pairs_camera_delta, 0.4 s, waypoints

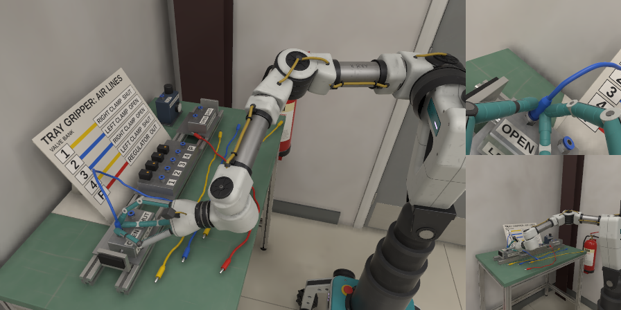R -264 165 807, -95 16 27, 9 -70 71, 7, tips 0 -14 198, 1 7 196, -6 6 199. Camera 740, 1 -78 -62

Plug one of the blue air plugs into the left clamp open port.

position x=+0 y=+0 z=+0 rotation rx=+0.0 ry=+0.0 rz=+0.1 grip=+8 thumb thumb_x=+0 thumb_y=-6 thumb_z=+0 index index_x=+8 index_y=+3 index_z=+1 middle middle_x=-6 middle_y=+3 middle_z=+0
